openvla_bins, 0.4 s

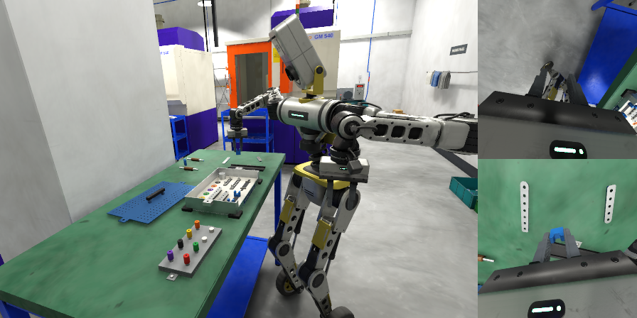R -4 -55 1428, 5 94 33, 99 -10 14, 25. L 268 117 650, 5 95 31, -93 -7 35, 39. Base. Camera 478, -5 -95 -32

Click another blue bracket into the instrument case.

90 136 55 135 154 134 0 128 128 128 128 128 128 91 128 128 128
